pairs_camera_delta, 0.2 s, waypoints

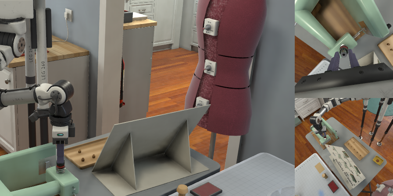R -281 190 1464, -7 93 36, -15 -37 92, 28. Base. Camera 901, 7 -93 -37

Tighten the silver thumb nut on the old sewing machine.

position x=+0 y=+1 z=+0 rotation rx=+0.0 ry=+0.1 rz=+0.0 grip=-3
